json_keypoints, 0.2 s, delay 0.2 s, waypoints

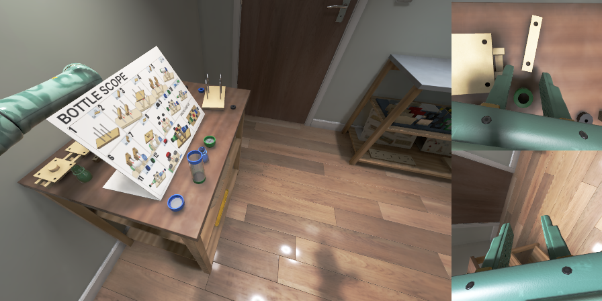R 417 -562 944, 74 -21 -64, -66 -41 -63, 38. L 688 493 816, 20 39 -90, 89 -46 0, 36. Base. Head 3 48. Camera 215 4 1219, 67 3 -74, 5 -100 0
{"right": {"points": [327.9, -537.3, 1020.7, 435.9, -550.4, 962.3, 397.4, -574.3, 925.6]}, "left": {"points": [663.7, 446.2, 924.4, 712.8, 479.9, 816.6, 663.4, 505.3, 816.4]}, "base": [0.0, 0.0, 0.000], "head": [0.052, 0.833]}

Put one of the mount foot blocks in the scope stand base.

{"right": {"points": [328.3, -536.7, 1021.0, 436.1, -549.8, 962.2, 397.5, -573.9, 925.7]}, "left": {"points": [671.8, 460.0, 895.1, 721.0, 494.0, 787.4, 671.4, 519.1, 787.0]}, "base": [-0.1, 0.3, -0.001]}
